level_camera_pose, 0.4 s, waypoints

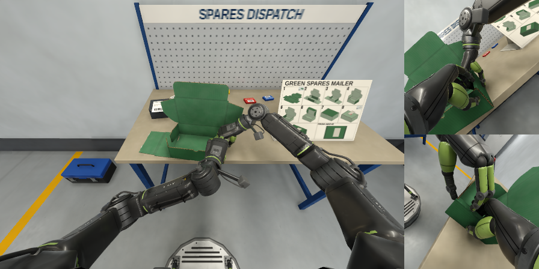R 104 497 410, -3 100 0, -100 -3 1, 5, tips 13 37 124, 21 57 125, 4 56 124, -12 55 121, -28 55 109. L 85 454 352, 18 84 52, -25 55 -80, 37, tips 15 -21 124, 22 -75 125, 4 -71 124, -13 -68 121, -28 -70 109. Base. Head 0 45. Camera 533, 0 71 71, 100 0 0
R526624352497600500400497501005t500500500i500500500m500500500r500500500l500500500 L521613338518584552475555420037t500500500i500500500m500500500r500500500l500500500 B500500500 E500500

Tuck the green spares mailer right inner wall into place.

R526624352496600499400496501000t509532484i499481491m501492496r500497499l500501500 L521613338516585550475552418022t500497500i499506499 E496501
